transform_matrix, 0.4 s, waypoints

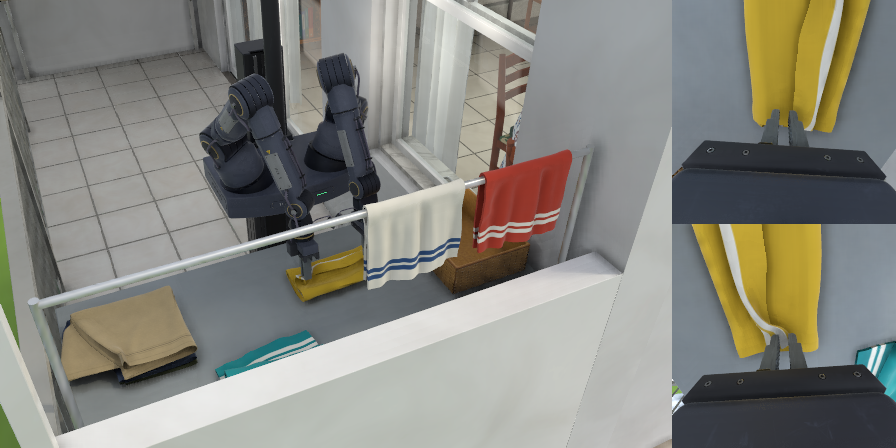R 441 -107 851, 14 0 -99, 99 1 14, 12. L 436 92 853, 14 0 -99, -99 -1 -14, 12. Base. Camera 1813 -651 2143, -72 34 -60, 42 91 0
right matrix: -0.007 0.991 0.137 0.441 1.000 0.008 -0.003 -0.107 -0.004 0.137 -0.991 0.851; gripper: 0.012
left matrix: 0.013 -0.989 0.145 0.436 -1.000 -0.013 0.002 0.092 0.000 -0.145 -0.989 0.853; gripper: 0.012
base: 0.000 0.000 0.000

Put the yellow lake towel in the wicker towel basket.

right matrix: -0.007 0.990 0.139 0.389 1.000 0.007 -0.003 -0.128 -0.004 0.139 -0.990 0.841; gripper: 0.009
